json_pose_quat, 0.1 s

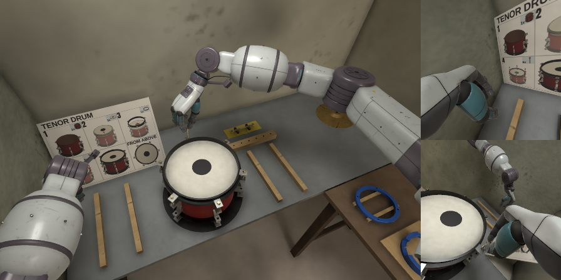R 829 -163 247, 1 7 -100, 8 99 7, 0, tips 21 43 153, 24 70 155, 9 55 83. L 940 272 143, 0 0 -100, -89 -45 0, 32, tips 22 -32 153, 30 -84 155, 6 -84 154. Base. Camera 323 218 877, 47 -47 -75, -71 -70 0
{"right": {"position": [0.829, -0.163, 0.247], "rotation": [0.002, 0.042, 0.998, 0.035], "gripper": 0.000, "thumb": [0.021, 0.043, 0.153], "index": [0.024, 0.070, 0.155], "middle": [0.009, 0.055, 0.083]}, "left": {"position": [0.940, 0.272, 0.143], "rotation": [0.000, -0.852, 0.524, 0.000], "gripper": 0.032, "thumb": [0.022, -0.032, 0.153], "index": [0.030, -0.084, 0.155], "middle": [0.006, -0.084, 0.154]}, "base": [0.000, 0.000, 0.000]}

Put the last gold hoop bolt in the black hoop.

{"right": {"position": [0.829, -0.165, 0.245], "rotation": [0.001, 0.042, 0.999, 0.032], "thumb": [0.022, 0.047, 0.152], "index": [0.025, 0.067, 0.154]}, "left": {"position": [0.939, 0.272, 0.143], "gripper": 0.031, "index": [0.030, -0.085, 0.155]}}
